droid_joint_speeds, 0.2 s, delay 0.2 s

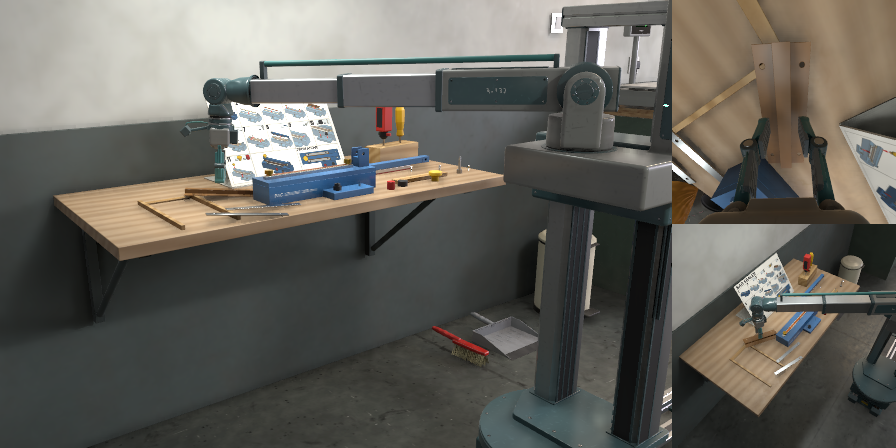R joints 54 89 221 221 3 -87 155, 593 -732 876, 7 0 -100, -49 -87 -3, 36. Torso joints 630. Base. Camera 1324 870 1227, -55 -79 -27, -82 57 -1

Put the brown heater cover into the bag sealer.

[-0.01, -0.07, 0.003, 0.003, 0.00, 0.07, 0.00, 0.62, 0.000, 0.000, 0.000, 0.00]
